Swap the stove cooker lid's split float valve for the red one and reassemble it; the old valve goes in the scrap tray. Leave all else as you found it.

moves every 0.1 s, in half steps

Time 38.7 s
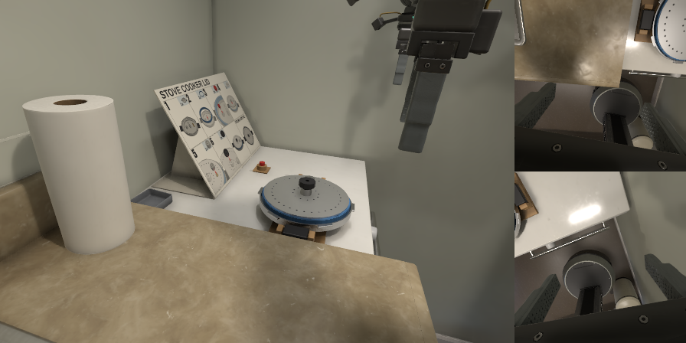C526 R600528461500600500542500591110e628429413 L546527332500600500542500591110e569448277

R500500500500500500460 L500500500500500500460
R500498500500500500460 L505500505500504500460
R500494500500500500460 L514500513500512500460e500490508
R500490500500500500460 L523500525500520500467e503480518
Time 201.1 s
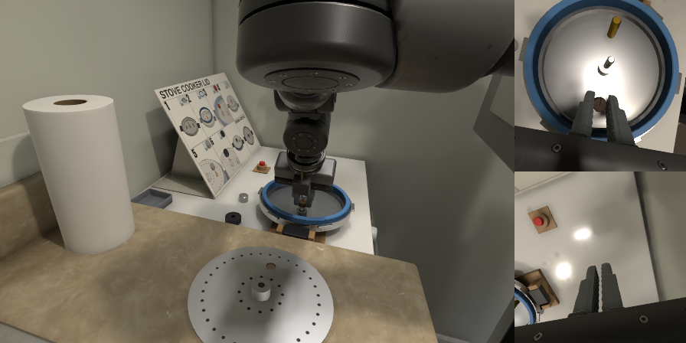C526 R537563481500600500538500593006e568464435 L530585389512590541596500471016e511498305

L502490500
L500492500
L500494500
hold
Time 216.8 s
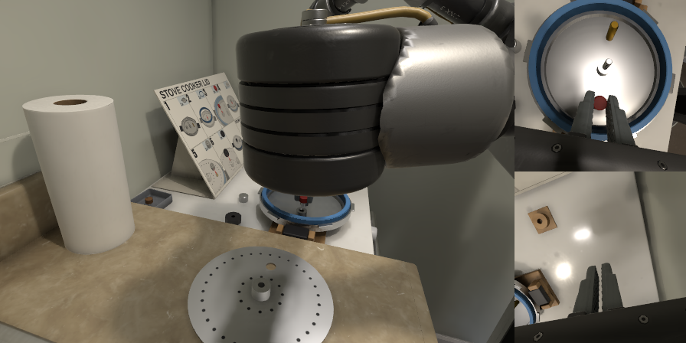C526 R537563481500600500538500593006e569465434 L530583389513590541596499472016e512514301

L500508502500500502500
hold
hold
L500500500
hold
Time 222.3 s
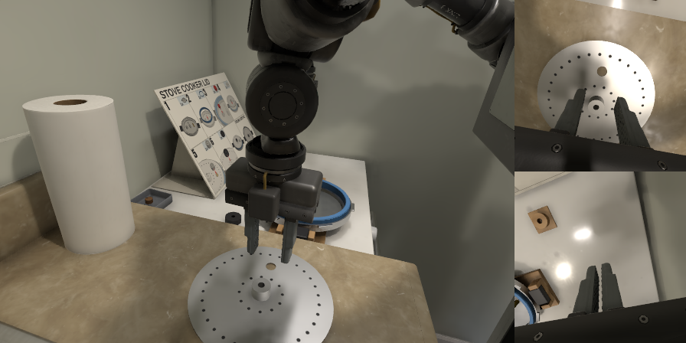C526 R537563481500600500538500593006e569465435 L508573330501600503594500465038e523483273

L488528464
L494522483
L499512494
hold
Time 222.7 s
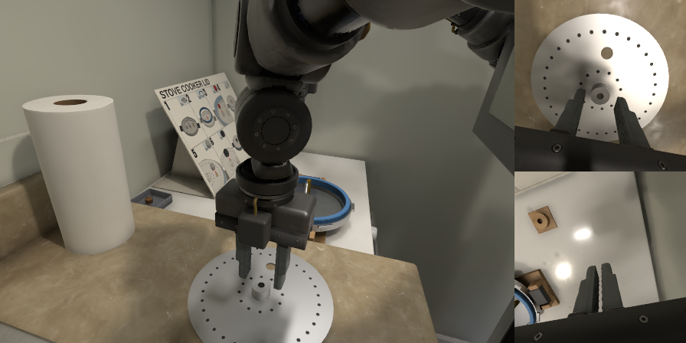C526 R537563481500600500538500593006e569465435 L506577325501600501593499464038e523486271

hold
hold
L500506500
L498514500
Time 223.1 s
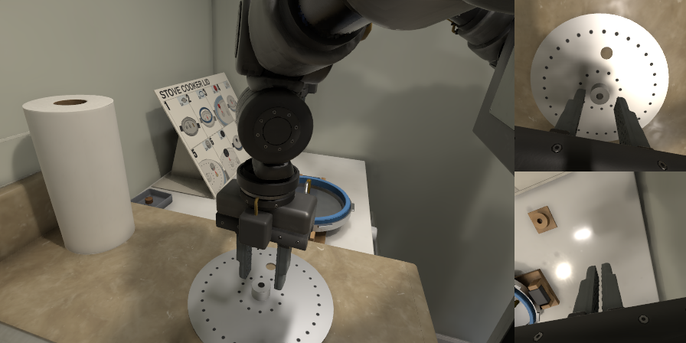C526 R537563481500600500538500593006e569465435 L506577325501600501593500465038e523486271

L500524502498500502500
L500528502
L500524502
L500516500
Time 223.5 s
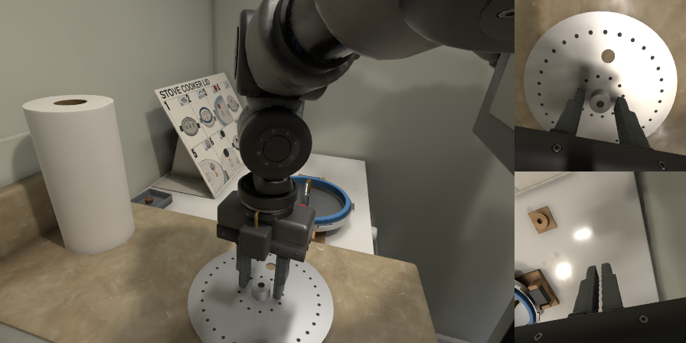C526 R537563481500600500538500593006e569465434 L506582325500600500594500465038e522489272

L500508498
hold
hold
hold
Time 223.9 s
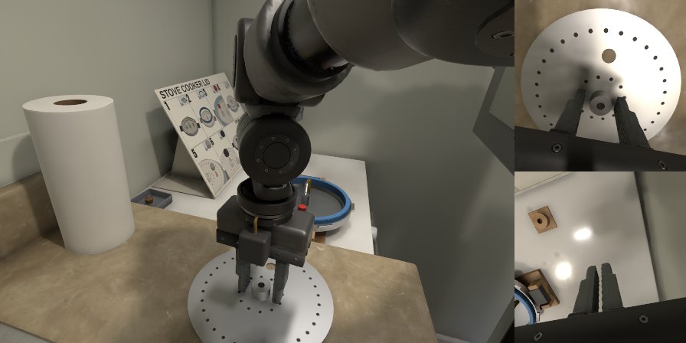C526 R537563481500600500538500593006e569465435 L506583325500600500593500465038e522490272

L502500502500500500462
hold
hold
hold
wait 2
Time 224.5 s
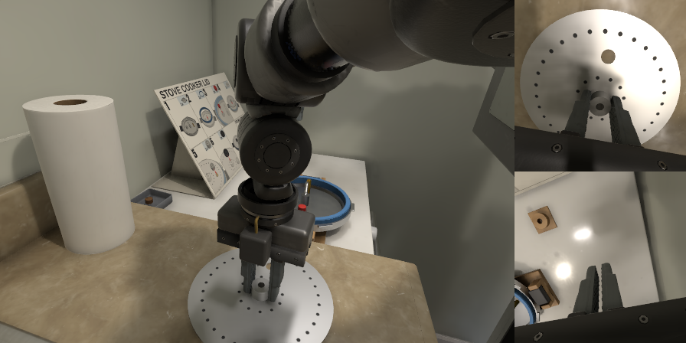C526 R537563481500600500538500593006e569465435 L506583325500600500594500465025e522490272

L500480500
L500460502e506472501
L503442516
L511440532
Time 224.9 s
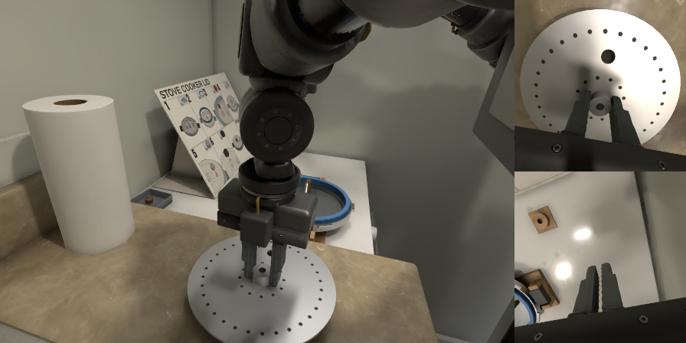C526 R537563481500600500538500593006e569465435 L507576326500600500594500465025e523485272

L520456555
L526478572
L528494582
L529498584e477488579
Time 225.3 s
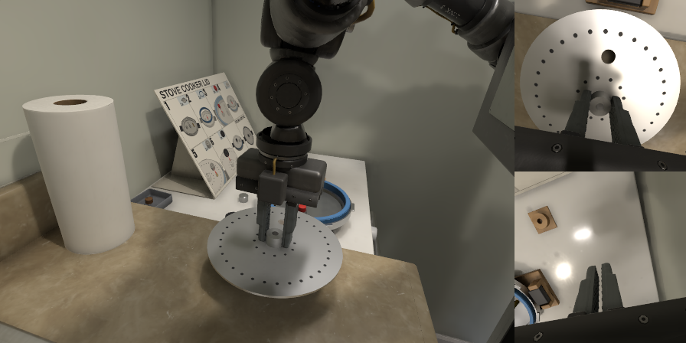C526 R537563481500600500538500593006e569465434 L512572340500600500593500465025e519481282

L530498581500498500500
L531498583
L531498583
L529498584e488492583
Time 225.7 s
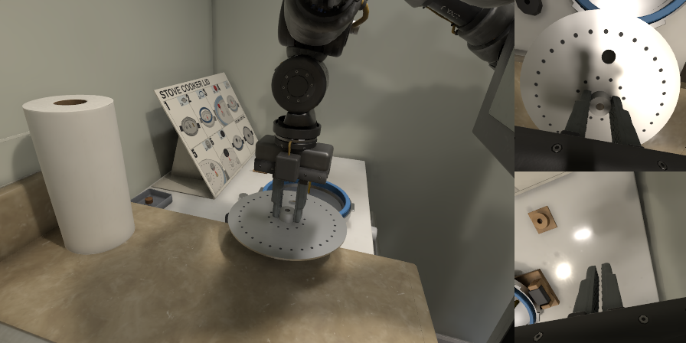C526 R537563481500600500538500593006e569465434 L518572356499600499594500465025e515480298

L528496582
L528496580
L530496579
L528496582
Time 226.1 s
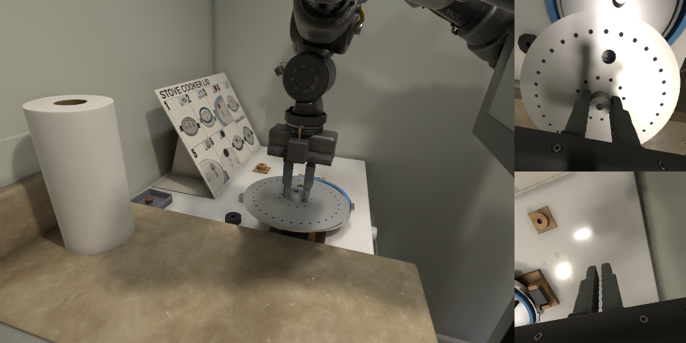C526 R537563481500600500538500593006e569465434 L523571372499600500594500465025e514479315

L531496583e507494585
L529496584
L529494584
L528498582
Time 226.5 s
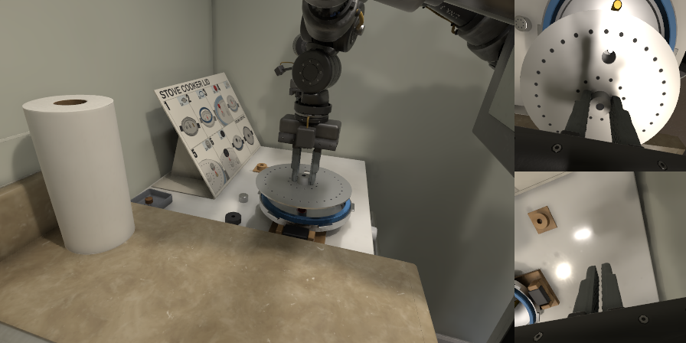C526 R537563481500600500538500593006e569465434 L529571388500600499594500465025e516479332

L526506572
L522516563
L516520544
L510520526e507512529
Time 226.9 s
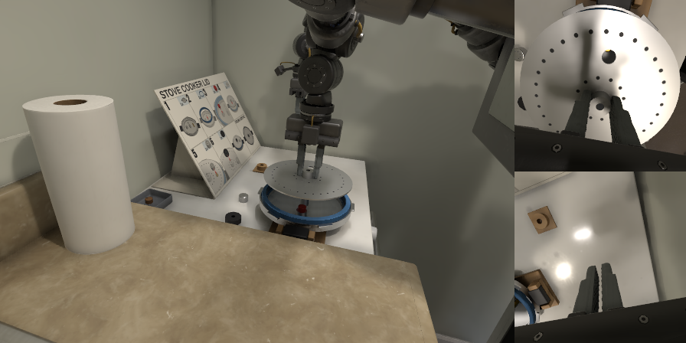C526 R537563481500600500538500593006e569465434 L533574400500600499594500465025e519482344

L505512511
L503504503
hold
hold
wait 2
